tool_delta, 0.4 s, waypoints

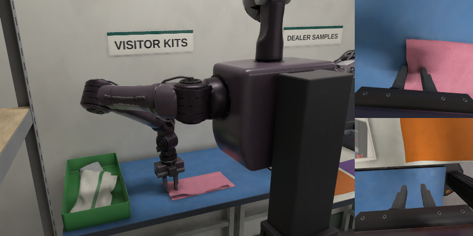R 397 497 1123, 0 100 0, 34 0 -94, 30. L -41 615 1004, 4 100 2, 93 -4 36, 30. Base. Camera 628, -1 30 95, 100 3 0

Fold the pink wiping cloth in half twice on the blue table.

R500498500500500500500 L500508505497499500488 B500500500
